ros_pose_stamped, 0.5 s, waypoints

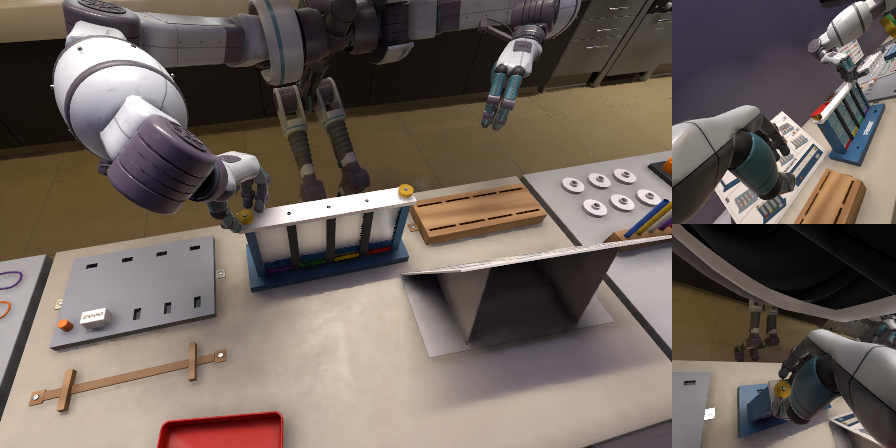R 700 -440 198, -1 3 -100, -71 70 3, 35, tips 22 30 153, 30 86 154, 6 85 155. L 682 124 244, 32 -32 -89, -62 64 -45, 31, tips 21 -32 153, 30 -83 155, 6 -84 155. Camera 1136 -459 669, -57 27 -78, 40 91 2
right_pose: {position: {x: 0.7000, y: -0.4400, z: 0.1981}, orientation: {x: 0.387, y: -0.922, z: -0.015, w: 0.001}}
right_gripper: {position: 0.0349}
right_thumb: {thumb_x: 0.0217, thumb_y: 0.0304, thumb_z: 0.1533}
right_index: {index_x: 0.0302, index_y: 0.0861, index_z: 0.1545}
right_middle: {middle_x: 0.0057, middle_y: 0.0853, middle_z: 0.1545}
left_pose: {position: {x: 0.6816, y: 0.1243, z: 0.2436}, orientation: {x: -0.364, y: 0.902, z: -0.215, w: 0.089}}
left_gripper: {position: 0.0310}
left_thumb: {thumb_x: 0.0212, thumb_y: -0.0320, thumb_z: 0.1531}
left_index: {index_x: 0.0301, index_y: -0.0832, index_z: 0.1545}
left_middle: {middle_x: 0.0059, middle_y: -0.0837, middle_z: 0.1547}

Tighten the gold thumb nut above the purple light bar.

right_pose: {position: {x: 0.6998, y: -0.4392, z: 0.1986}, orientation: {x: 0.389, y: -0.921, z: -0.014, w: 0.004}}
right_gripper: {position: 0.0185}
right_thumb: {thumb_x: 0.0218, thumb_y: 0.0380, thumb_z: 0.1533}
right_index: {index_x: 0.0302, index_y: 0.0764, index_z: 0.1545}
right_middle: {middle_x: 0.0058, middle_y: 0.0756, middle_z: 0.1546}
left_thumb: {thumb_x: 0.0214, thumb_y: -0.0319, thumb_z: 0.1532}
left_index: {index_x: 0.0301, index_y: -0.0833, index_z: 0.1545}
left_middle: {middle_x: 0.0059, middle_y: -0.0835, middle_z: 0.1547}
